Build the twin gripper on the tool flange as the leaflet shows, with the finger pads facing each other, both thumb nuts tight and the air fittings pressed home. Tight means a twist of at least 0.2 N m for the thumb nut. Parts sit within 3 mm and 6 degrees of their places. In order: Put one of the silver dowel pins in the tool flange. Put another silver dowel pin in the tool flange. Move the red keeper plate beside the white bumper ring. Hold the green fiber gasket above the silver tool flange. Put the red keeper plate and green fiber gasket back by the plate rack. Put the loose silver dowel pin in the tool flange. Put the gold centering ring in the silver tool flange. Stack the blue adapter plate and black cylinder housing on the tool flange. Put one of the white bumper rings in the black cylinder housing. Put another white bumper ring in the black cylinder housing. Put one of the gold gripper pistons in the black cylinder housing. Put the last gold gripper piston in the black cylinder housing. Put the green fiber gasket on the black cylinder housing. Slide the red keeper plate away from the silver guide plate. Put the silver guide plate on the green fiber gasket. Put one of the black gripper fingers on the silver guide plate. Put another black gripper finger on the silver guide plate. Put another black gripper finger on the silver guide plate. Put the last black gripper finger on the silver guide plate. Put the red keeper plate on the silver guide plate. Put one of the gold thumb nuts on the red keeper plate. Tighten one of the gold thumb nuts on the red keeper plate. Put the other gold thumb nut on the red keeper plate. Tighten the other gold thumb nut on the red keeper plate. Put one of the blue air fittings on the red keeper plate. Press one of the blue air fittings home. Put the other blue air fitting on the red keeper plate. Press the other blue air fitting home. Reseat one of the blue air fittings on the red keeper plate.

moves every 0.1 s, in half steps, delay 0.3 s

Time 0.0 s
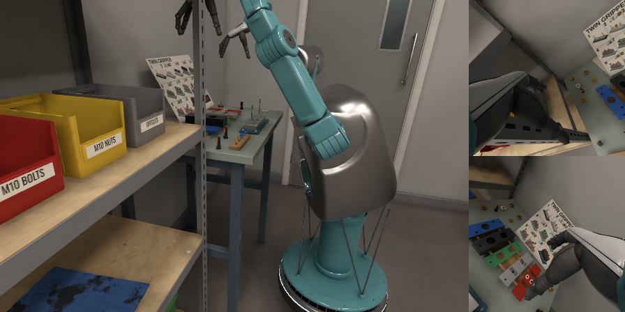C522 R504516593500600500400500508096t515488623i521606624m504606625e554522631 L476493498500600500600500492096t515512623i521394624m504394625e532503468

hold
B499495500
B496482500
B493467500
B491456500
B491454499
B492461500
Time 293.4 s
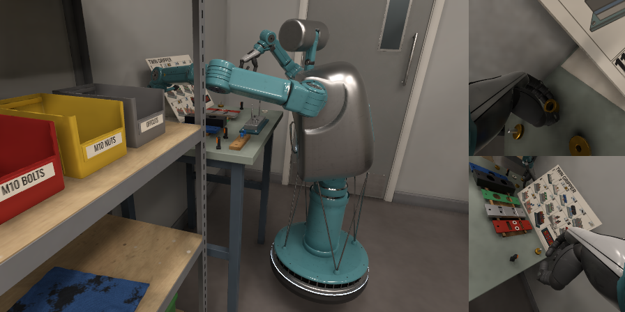C522 R521544656500600501403500478006t518532606i518562608m506543575e591543689 L413583553501600501593500463028t515476625i524434626m506432626e492527498

Lt501490497i499504498m500503498
Lt501488497i499506498m500505498
hold
Li499507498
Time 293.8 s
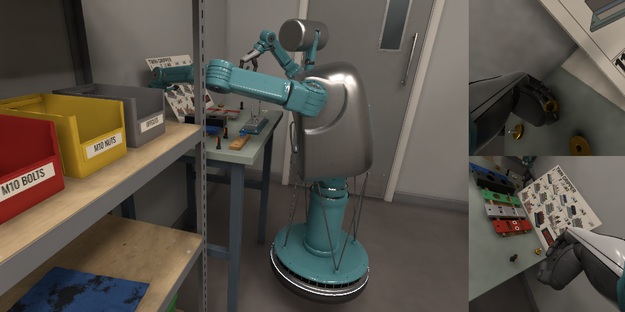C522 R521544656500600501403500478006t518532606i518562608m506543575e591543689 L413583553501600501593500463027t515476625i524436626m506434625e492527498

Lt501489498
hold
L500498500
L500494500
L500488500
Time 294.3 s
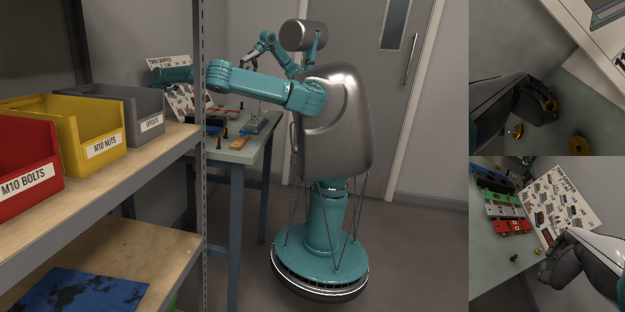C522 R521544656500600501403500478006t518532606i518562608m506543575e591543689 L413583553501600501593500463025t515475624i525436625m506434625e492528498

L500480500
L500474500
L500470500
L500470500
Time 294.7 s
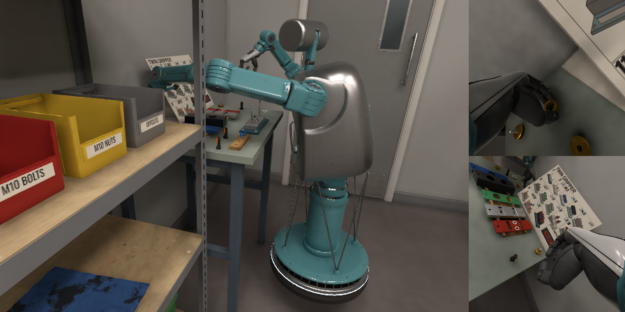C522 R521544656500600501403500478006t518532606i518562608m506543575e591543689 L413581553501600501593500463025t515475624i525436625m506434625e492527498

L500480500
hold
hold
L506488499
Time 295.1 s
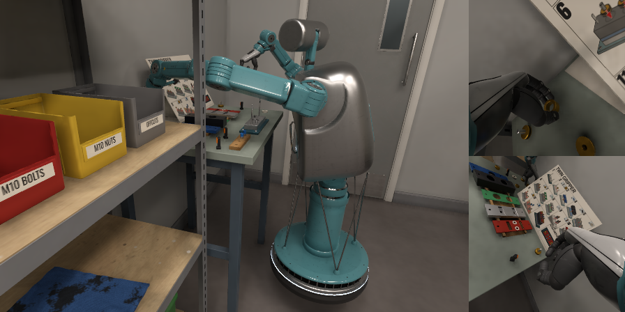C522 R521544656500600501403500478006t518532606i518562608m506543575e591543689 L413576553501600501593500463025t515475624i525436625m506434625e493525498

L516472497
L531458496
L545454496e518452465
L555456498
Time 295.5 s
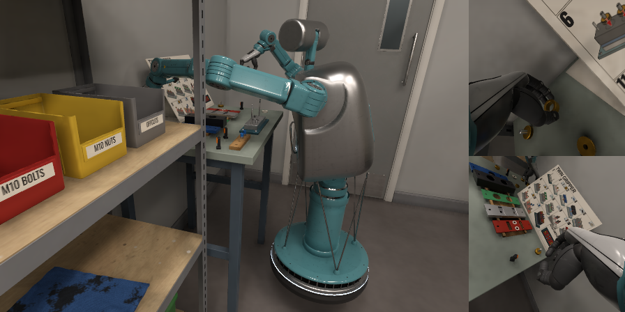C522 R521544656500600501403500478006t518532606i518562608m506543575e591543689 L414574553501600501593500463025t515475624i525436625m506434625e493524498

L559462498
L562470499
L564470498
L568472498e526464467
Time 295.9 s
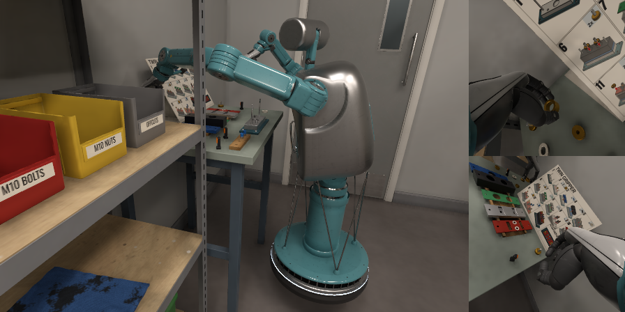C522 R521544656500600501403500478006t518532606i518562608m506543575e591543689 L423564552500600501593500463025t515475624i525436625m506434625e497515491

L568476498
L569482500e520484468
L569482500
L567484501
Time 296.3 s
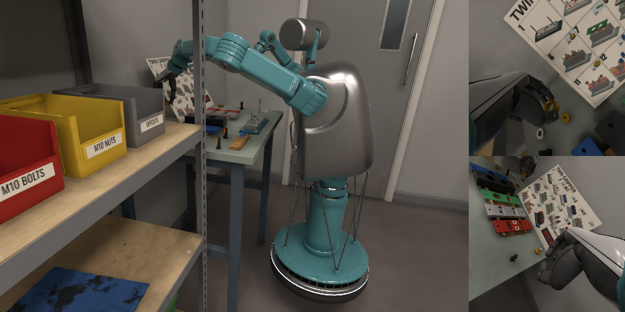C522 R521544656500600501403500478006t518532606i518562608m506543575e591543689 L437558552500600501593501463025t515475624i525436625m506434625e502507482

L566486504e512494479
L556490502e502506481
L538494501
L521496501
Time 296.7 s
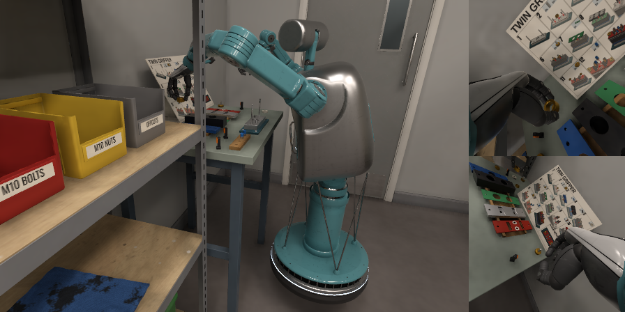C522 R521544656500600501403500477006t518532606i518562608m506543575e591544689 L452554552500600501593500463025t515474624i525436625m506434625e506503476

hold
hold
hold
L500500500
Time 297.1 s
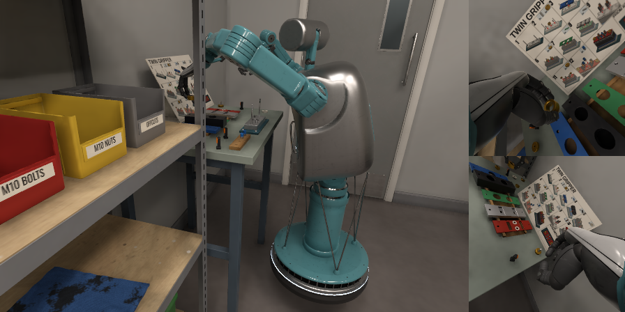C522 R521544656500600501403500478006t518532606i518562608m506543575e591543689 L461553552500600501593500463025t515474624i525436625m506434625e507504473

R500502500 L500502500
hold
Re509494500 Le501494502
Re513488498 L500500500e501488502
Re517486498 Le501486502
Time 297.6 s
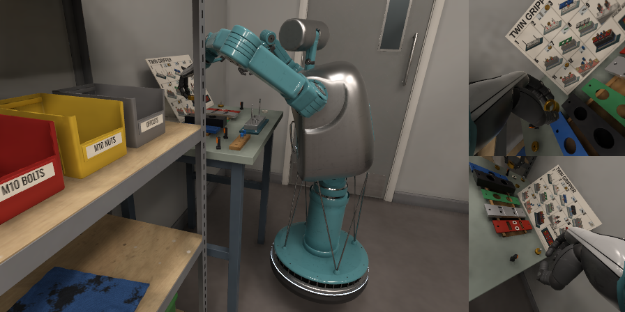C522 R521545656500600501403500478006t518532606i518562608m506543575e591543689 L461553552500600501593500463025t515474624i525436625m506434625e507504473

Re519484498 L500502500e502484504
R498504501e519482498 Le502484504
Re521478499 Le504480503
Re523476498 L500502500e503478505
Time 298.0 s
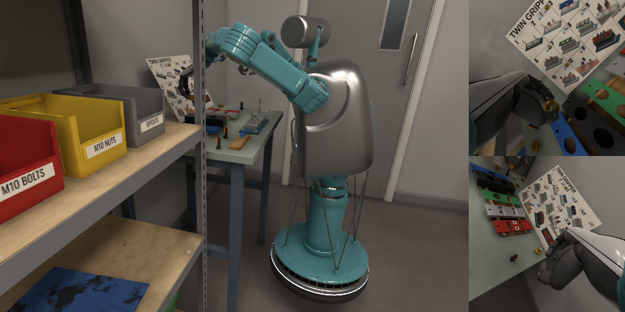C522 R521544656500600501403500477006t518532606i518562608m506543575e593541689 L461553552500600501593500463025t515474624i525436625m506434625e508502473

Re522474496 Le503476505
Re524470495 Le503476505
Re525468497 Le503476505
Re522470496 Le503476505
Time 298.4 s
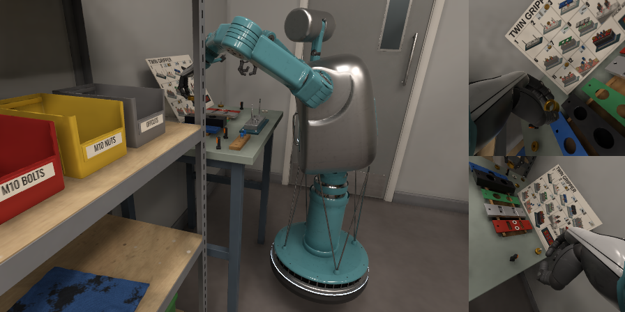C522 R521545656500600501403500478006t518532606i518562608m506543575e599535688 L461553552501600501593500463025t515474624i525436625m506434625e508496474

Re522468496 Le503474507
Re520468495 Le503474507
Re520468495 Le502478508
Re518466496 Le502476508
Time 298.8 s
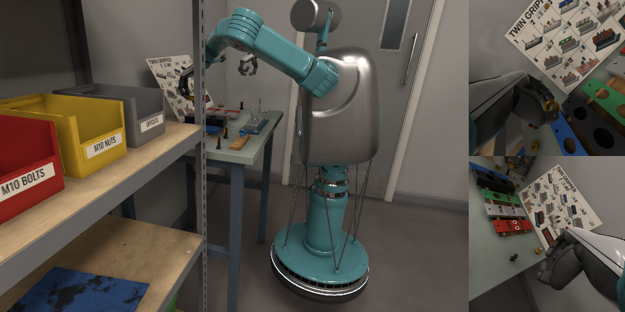C522 R521545656500600501403500477006t518532606i518562608m506543575e604528687 L461553552501600501593500463025t515474624i525436625m506434625e509490475

Re518468496 Le502478508
Re515470495 Le502478508
Re515468495 Le502476508
Re515466495 L500498500e503476510
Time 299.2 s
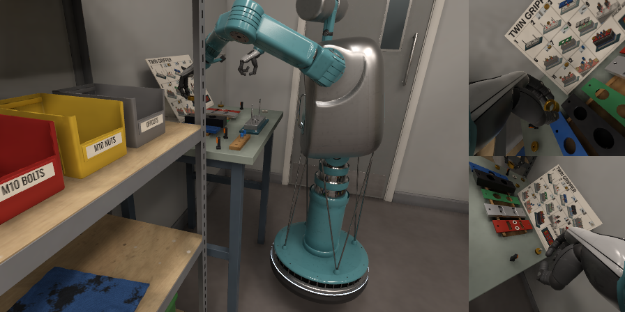C522 R521545656500600501403500477006t518532606i518562608m506543575e607523686 L461553552501600501593500463025t515474624i525436625m506434625e510487476

Re513466496 Le503476510
Re511468495 Le503478510
R500498500e511468495 Le503480510
Re511468495 Le503478510
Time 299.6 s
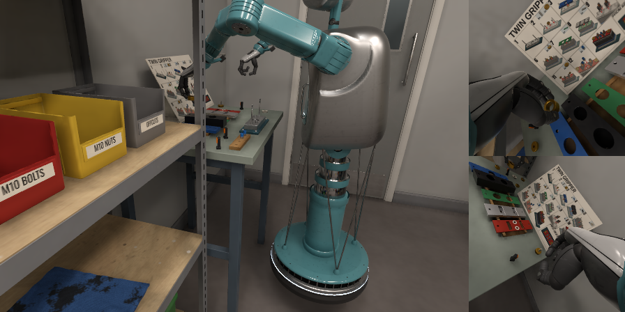C522 R521545656500600501403500477006t518532606i518562608m506543575e610515685 L461553552501600501593500463025t515474624i525436625m506434625e510481478

Re509470496 Le503480510
Re507476497 L500498500e502484508
Re505482497 Le503488505
Re504486498 Le502490504
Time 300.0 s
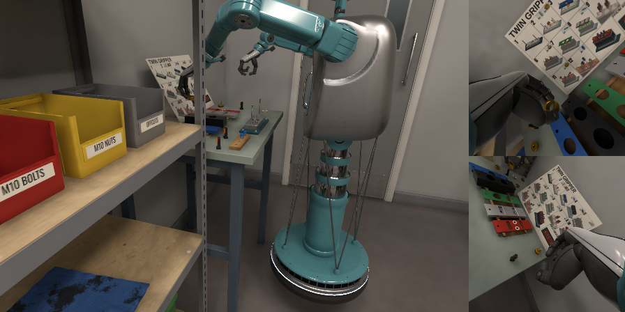C522 R521544656500600501403500477006t518532606i518562608m506543575e612508684 L461553552501600501593500463025t515474624i525436625m506434625e510477481

Re504488498 Le502492504
R500496500e504490498 Le501494502
hold
Re502496499 L500498500e501496502
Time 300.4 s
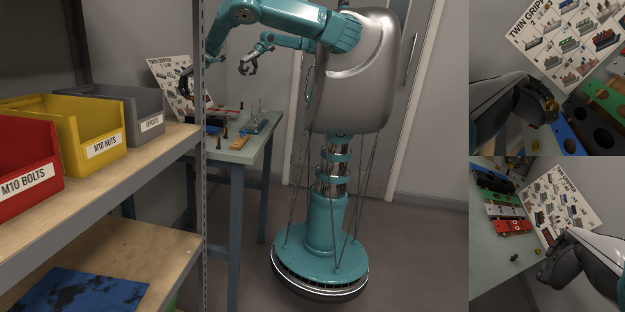C522 R521545656500600501403500477006t518532606i518562608m506543575e613504683 L461553552501600501593500463025t515474624i525436625m506434625e511474482

L500498500
R500498500
hold
hold
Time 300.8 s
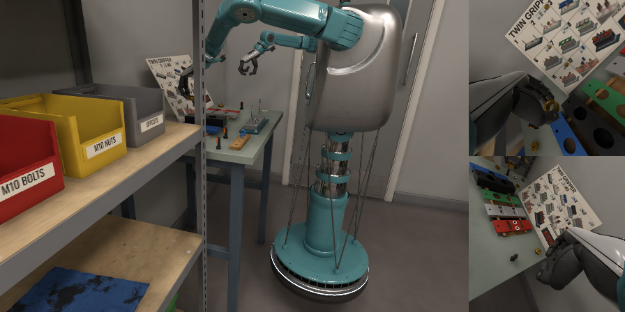C522 R521544656500600501403500477006t518532606i518562608m506543575e613502683 L461553552501600501593500463025t515474624i525436625m506434625e511473483

L513496505e499506494
L531494509e498512487
Re502496499 L550494516
L562492519e502492499
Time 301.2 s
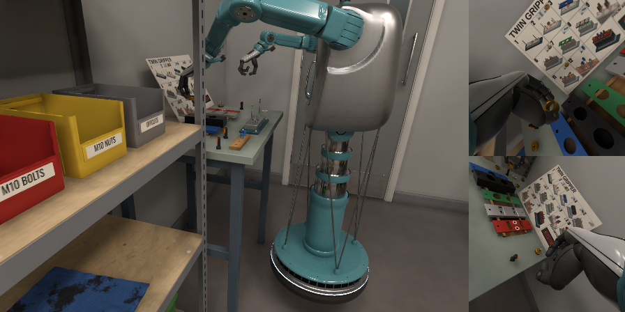C522 R521544656500600501403500478006t518532606i518562608m506543575e613503683 L461553552501600501593500463025t515474624i525436625m506434625e511473483

L570492522
L570500517
L569494518
L570494515
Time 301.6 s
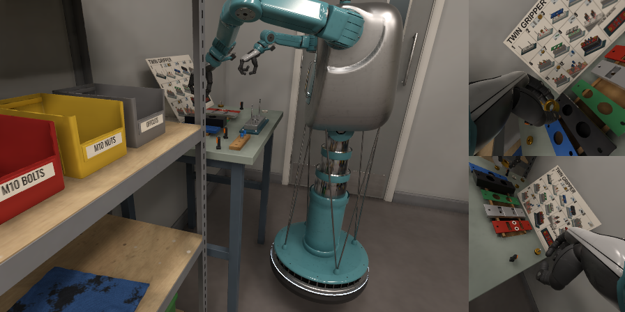C522 R521544656500600501403500478006t518532606i518562608m506543575e613502683 L473552556500600501593500463025t515474624i525436625m506434625e511473481

L570496515e502488517
Re501498502 L570498513
L570502511
L572502512
